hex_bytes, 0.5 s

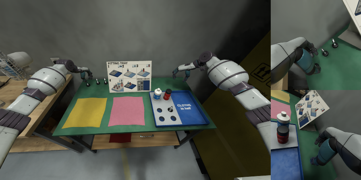R 402 521 652, 0 100 0, -82 0 58, 61, tips 21 17 153, 30 99 155, 6 99 155. L -470 569 701, 1 100 -1, -16 -1 -99, 50, tips 21 -23 153, 34 -93 154, 9 -93 154. Base. Head -3 46. Camera 680, 0 72 70, 100 0 0

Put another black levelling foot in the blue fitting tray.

8008008008008008007CD8008008008008008008008008005F173480880880876D94D800800800800800800800800800800800800800800
